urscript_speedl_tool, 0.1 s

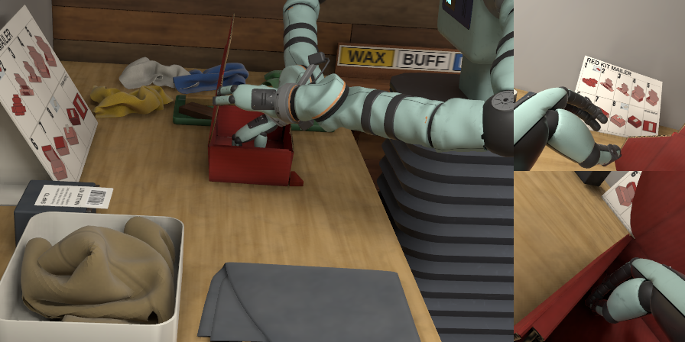R 26 630 1451, 0 100 0, -99 0 -14, 0, tips 12 41 102, 18 41 104, 4 39 104. L -9 437 1311, -36 38 85, 93 12 34, 30, tips 12 -18 105, 18 -61 105, 3 -60 105. Base. Camera 645, 3 40 92, 100 -7 0

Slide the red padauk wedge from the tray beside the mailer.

speedl(in_tool([-0.050, 0.007, -0.014, 0.01, 0.01, 0.16]), a=5) # right
rq_move(255) # right
set_thumb([-0.011, -0.051, 0.039]) # right
set_index([0.001, 0.046, 0.036]) # right
set_middle([-0.007, 0.041, 0.029]) # right
speedl(in_tool([0.000, 0.000, 0.000, 0.00, 0.00, 0.00]), a=5) # left
rq_move(137) # left
set_thumb([-0.001, 0.054, 0.003]) # left
set_index([0.000, -0.050, 0.000]) # left
set_middle([0.000, -0.049, 0.000]) # left
set_base([0.000, 0.000, 0.00])
